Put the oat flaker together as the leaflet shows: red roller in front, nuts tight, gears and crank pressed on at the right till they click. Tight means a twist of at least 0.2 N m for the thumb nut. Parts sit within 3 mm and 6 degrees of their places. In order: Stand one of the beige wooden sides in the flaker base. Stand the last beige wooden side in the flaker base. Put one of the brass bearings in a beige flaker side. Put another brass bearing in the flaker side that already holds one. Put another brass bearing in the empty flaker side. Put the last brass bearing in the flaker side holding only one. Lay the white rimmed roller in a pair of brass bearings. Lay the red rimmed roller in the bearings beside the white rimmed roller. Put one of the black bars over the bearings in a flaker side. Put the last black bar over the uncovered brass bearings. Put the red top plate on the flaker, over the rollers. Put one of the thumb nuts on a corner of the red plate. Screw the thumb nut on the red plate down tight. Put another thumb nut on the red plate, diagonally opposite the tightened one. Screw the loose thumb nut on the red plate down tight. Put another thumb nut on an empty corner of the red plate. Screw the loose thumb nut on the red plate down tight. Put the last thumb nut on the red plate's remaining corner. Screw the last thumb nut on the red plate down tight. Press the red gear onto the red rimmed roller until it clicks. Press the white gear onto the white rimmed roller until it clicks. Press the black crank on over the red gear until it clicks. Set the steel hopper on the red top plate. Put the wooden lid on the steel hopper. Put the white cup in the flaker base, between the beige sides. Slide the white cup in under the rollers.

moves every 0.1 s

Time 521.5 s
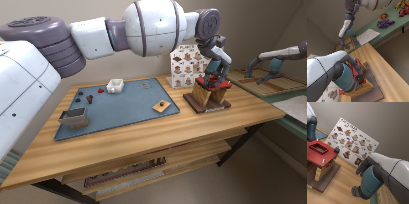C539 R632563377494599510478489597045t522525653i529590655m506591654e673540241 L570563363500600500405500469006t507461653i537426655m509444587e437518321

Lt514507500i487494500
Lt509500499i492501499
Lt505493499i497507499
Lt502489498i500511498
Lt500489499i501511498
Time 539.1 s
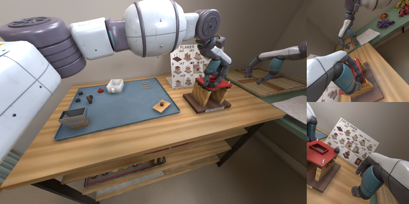C539 R632563377494599510478489597045t522525653i529590655m506591654e673540241 L570563363500600500405500469013t517466653i528422655m509444587e437519321

Lt507497499i494503499
Lt503491499i498509499
Lt502489498i500511498
Lt499490498i501511498
Lt499490498i503511497
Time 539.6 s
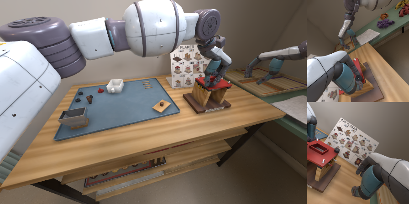C539 R632563377494599510478489597045t522525653i529590655m506591654e673540241 L570563363500600500405500469010t520464653i524424655m509444587e437519321

Lt498489498i504511497
Lt497488498i505511497
Lt496487498i505512497
Lt496486498i505513497
Lt497486498i504514497
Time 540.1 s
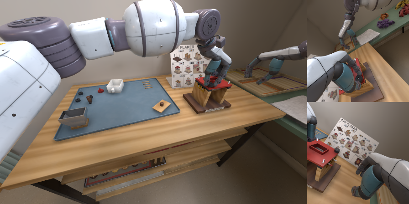C539 R632563377494599510478489597045t522525653i529590655m506591654e673540241 L570563363500600500405500469007t513462653i533426655m509444587e437519321

Lt498485498i502514497
hold
Lt497495499i502504499
Lt496499499i504501499
Li503499499
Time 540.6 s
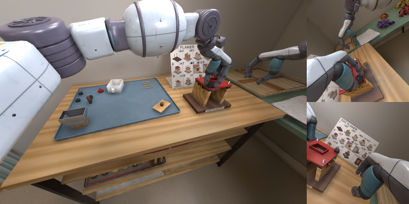C539 R632563377494599510478489597045t522525653i529590655m506591654e673540241 L570563363500600500405500469001t505458653i540431655m509444587e437519321

Lt502504500i499496499
Lt508508500i492492500
Lt514509500i487492500
Lt514506500i487494500
Lt510500500i492501500
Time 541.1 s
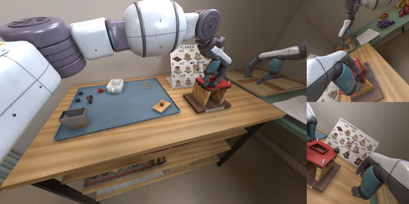C539 R632563377494599510478489597045t522525653i529590655m506591654e673540241 L570563363500600500405500469014t519467653i526421655m509444587e437519321

Lt505493499i497507499
Lt502489498i500511498
Lt500489498i501512497
Lt499489498
Lt498489498i503511497
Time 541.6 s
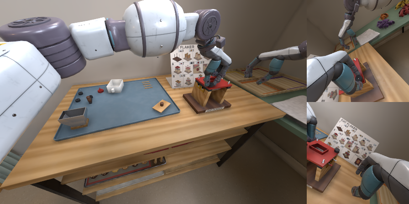C539 R632563377494599510478489597045t522525653i529590655m506591654e673540241 L570563363500600500405500469010t520465653i524424655m509444587e437519321

Lt497488498i504511497
Lt496487498i506512497
Lt495486498i505513497
Lt496486498i504514497
Lt497485498i502514497
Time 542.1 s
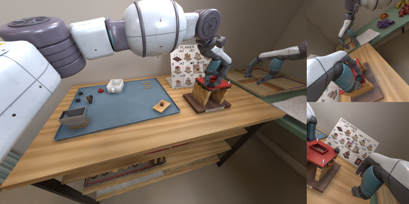C539 R632563377494599510478489597045t522525653i529590655m506591654e673540241 L570563363500600500405500469006t511462653i534427656m509444587e437519321

Lt500485498i501514497
Lt497494499i503505499
Lt496497499i503502499
Lt496499499i503500499
Lt499502499i500497499
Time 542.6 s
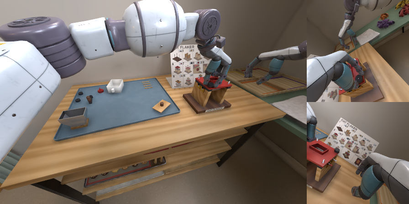C539 R632563377494599510478489597045t522525653i529590655m506591654e673540241 L570563363500600500405500469001t504459653i540430655m509444587e437519321

Lt506506500i495494500
Lt512508500i488492500
Lt515507500i486493500
Lt511503500i489498500
Lt506496499i495505499
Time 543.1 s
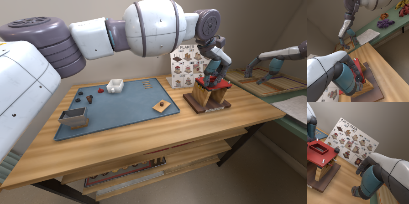C539 R632563377494599510478489597045t522525653i529590655m506591654e673540241 L570563363500600500405500469014t520466653i524421655m509444587e437519321

Lt503490499i499510498
Lt502489499i501512498
Lt500489498
Lt498489498i503511497
Lt497489498i504512497
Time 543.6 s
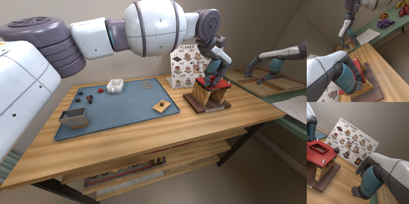C539 R632563377494599510478489597045t522525653i529590655m506591654e673540241 L570563363500600500405500469010t519464653i525424655m509444587e437519321

Lt497488498i506512497
Lt497487498i506513497
Lt497486498i505513497
Lt498486498i503513496
Lt500487498i501513496
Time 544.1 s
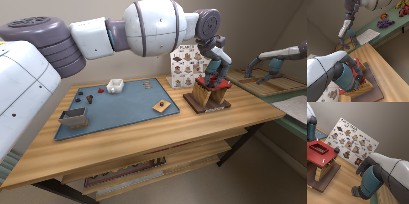C539 R632563377494599510478489597045t522525653i529590655m506591654e673540241 L570563363500600500405500469002t510459653i535429655m509444587e437519321

Lt502488499i500512497
Lt497498500i503503500
Lt495500500i504500500
Lt497502499i502498499
Lt502505499i497495499
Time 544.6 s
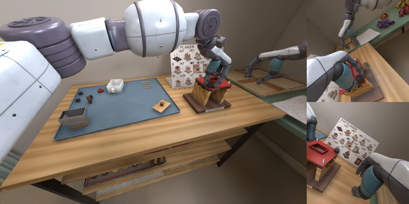C539 R632563377494599510478489597045t522525653i529590655m506591654e673540241 L570563363500600500405500469001t504458653i540430655m509444587e437519321

Lt510509500i491492500
L500500500t515509500i487492500
Lt513505500i488496500
Lt508498499i492502499
Lt504492499i497508499
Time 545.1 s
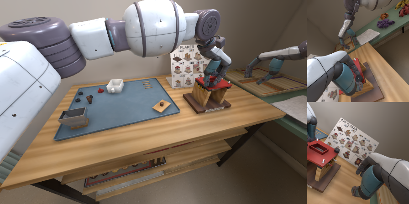C539 R632563377494599510478489597045t522525653i529590655m506591654e673540241 L570563363500600500405500469013t520466652i525422654m509444587e437519321

Lt502489499i500511498
Lt500489499i502511498
Lt499490498
Lt498489498i504511497
Lt497489498i504511497
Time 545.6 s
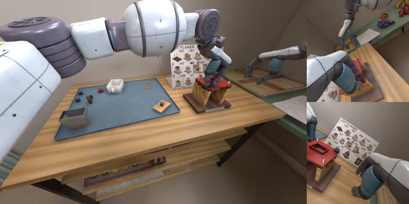C539 R632563377494599510478489597045t522525653i529590655m506591654e673540241 L570563363500600500405500469009t519464653i526424655m509444587e437519321

Lt496488498i505512497
Lt497487498i505513497
Lt497486498i504513497
Lt499486498i503514497
Lt500486498
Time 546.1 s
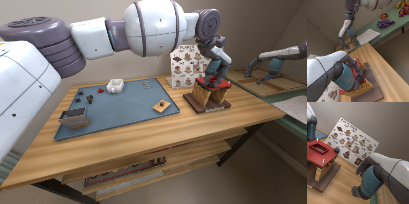C539 R632563377494599510478489597045t522525653i529590655m506591654e673540241 L570563363500600500405500469003t509459653i536429656m509444587e437519321

Lt497495499i503504499
Lt496498500i503501499
Lt496500500i503499499
Lt500503500i499497500
Lt507507500i493493500
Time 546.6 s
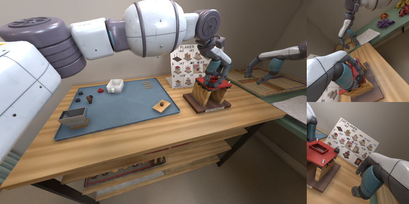C539 R632563377494599510478489597045t522525653i529590655m506591654e673540241 L570563363500600500405500469003t505459653i539428655m509444587e437519321

Lt514509500i488492500
Lt515507500i487494500
Lt511502499i491500499
Lt505495499i496506499
Lt502490498i499510498
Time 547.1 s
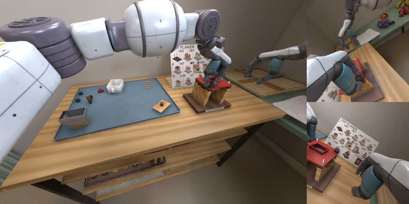C539 R632563377494599510478489597045t522525653i529590655m506591654e673540241 L570563363500600500405500469011t521465653i524423655m509444587e437519321

Lt500489498i501511498
hold
Lt499490498i502510497
Lt498489498i503511497
Li504511497
Lt497488498i504511497
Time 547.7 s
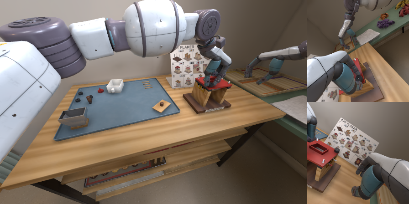C539 R632563377494599510478489597045t522525653i529590655m506591654e673540241 L570563363500600500405500469010t519464653i526424655m509444587e437519321

Lt497488498i503512497
Lt498488498i503512497
Lt499488498
Lt497497499i502503499
Lt497499499i502501499
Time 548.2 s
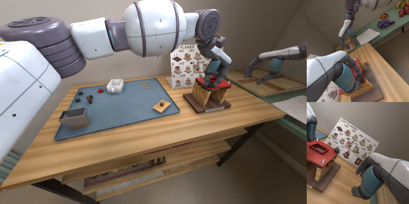C539 R632563377494599510478489597045t522525653i529590655m506591654e673540241 L570563363500600500405500469008t513463653i532426655m509444587e437519321

Lt497501499i503499499
Lt499502500i501498499
Lt503503500i497497500
Lt507504500i493496500
Lt509503500i491497500
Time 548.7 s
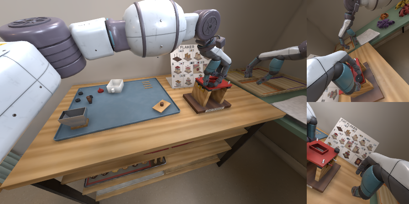C539 R632563377494599510478489597045t522525653i529590655m506591654e673540241 L570563363500600500405500469012t514466653i531422655m509444587e437519321

Lt507501500i493500500
Lt505496499i497505499
Lt503491499i500510499
Lt502488498i501511498
Lt500489499i501511498
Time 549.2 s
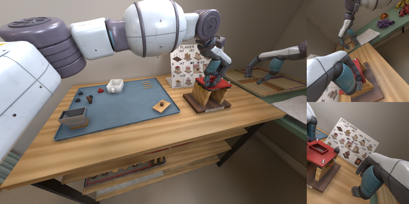C539 R632563377494599510478489597045t522525653i529590655m506591654e673540241 L570563363500600500405500469011t521465653i524424655m509444587e437519321

hold
Lt499490498i502511497
L500501500
Lt499489498
Li503511497
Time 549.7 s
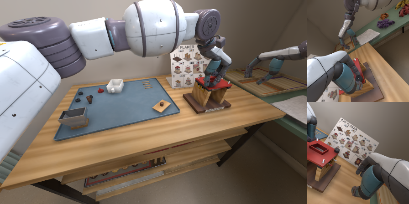C539 R632563377494599510478489597045t522525653i529590655m506591654e673540241 L570563363500600500405500469010t519465653i525424655m509444587e437519321

hold
hold
Lt500490498
Lt500500499i501501499
Lt500503499i502498499
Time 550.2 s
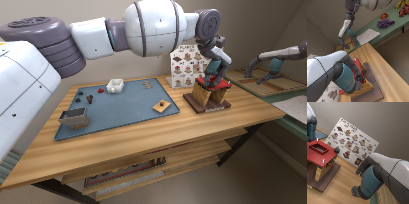C539 R632563377494599510478489597045t522525653i529590655m506591654e673540241 L570563363500600500405500469010t517464653i527424655m509444587e437519321

Li501497499
Lt501502500i500498500
Lt503502500i498499500
Lt504501500i496499500
hold
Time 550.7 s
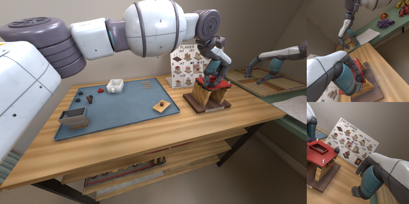C539 R632563377494599510478489597045t522525653i529590655m506591654e673540241 L570563363500600500405500469015t519467653i526421655m509444587e437519321

Lt503497500i498503500
Lt502492499i500508499
Lt501489498i500511498
Lt499489498i501511497
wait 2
Li502510498
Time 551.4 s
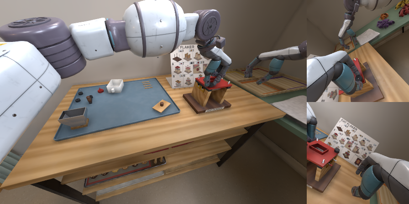C539 R632563377494599510478489597045t522525653i529590655m506591654e673540241 L570563363500600500405500469010t521464653i524424655m509444587e437519321

hold
hold
hold
hold
Lt499490498
Lt501490498i501509497
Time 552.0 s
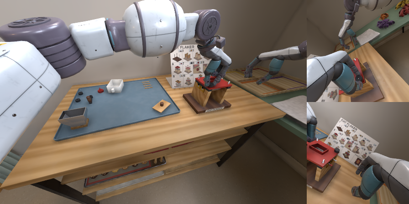C539 R632563377494599510478489597045t522525653i529590655m506591654e673540241 L570563363500600500405500469010t520464653i525424655m509444587e437519321

Lt501495499i501505498
Lt500501500i501499499
Lt500503500i501497500
hold
Li499499500
Lt501501500
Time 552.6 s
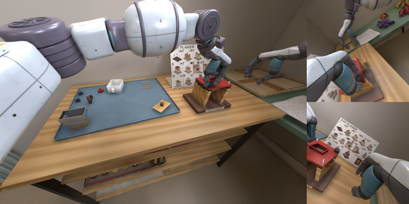C539 R632563377494599510478489597045t522525653i529590655m506591654e673540241 L570563363500600500405500469014t521467653i525421655m509444587e437519321

hold
Lt500499500m500500501
Lt500499500i499498500m500501504
Lt500498500i498497500m500501505
Lt500499500i499501500m500501505
Lt500496500i500505500
Lt500495500
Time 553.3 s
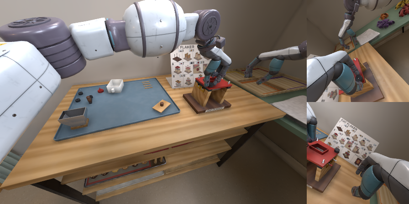C539 R632563377494599510478489597045t522525653i529590655m506591654e673540241 L570563363500600500405500469012t521466653i523421655m509445593e437519321

Lt500501500i500505500
Lt500498499i500502499
Lt501494498i501506498m500500497
Lt501492499i501506498m500501496
hold
Lt501493499m500500496
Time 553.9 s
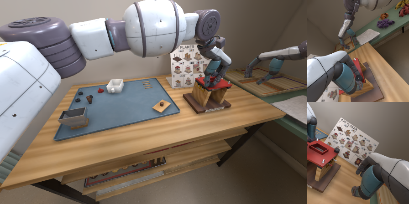C539 R632563377494599510478489597045t522525653i529590655m506591654e673540241 L570563363500600500405500469010t521465653i524423655m509446590e437519321

Lm500500496
Li501506498m500500496
Lm500500496
hold
Lm500500496
